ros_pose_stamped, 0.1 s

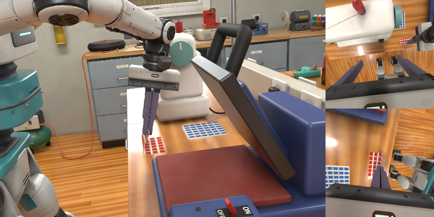R 453 -143 46, -22 0 -98, -98 1 22, 2. L 432 88 287, 0 0 -100, 0 -100 0, 128. Camera 433 -945 348, 8 95 -29, 99 -11 -9
right_pose: {position: {x: 0.4532, y: -0.1433, z: 0.0465}, orientation: {x: 0.698, y: -0.708, z: -0.077, w: 0.079}}
right_gripper: {position: 0.0017}
left_pose: {position: {x: 0.4316, y: 0.0883, z: 0.2871}, orientation: {x: 1.000, y: 0.001, z: 0.000, w: 0.000}}
left_gripper: {position: 0.1280}

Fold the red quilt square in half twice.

right_pose: {position: {x: 0.4627, y: -0.1431, z: 0.0350}, orientation: {x: 0.689, y: -0.704, z: -0.126, w: 0.121}}
right_gripper: {position: 0.0000}
left_pose: {position: {x: 0.4318, y: 0.0883, z: 0.2873}, orientation: {x: 1.000, y: 0.001, z: 0.000, w: 0.000}}
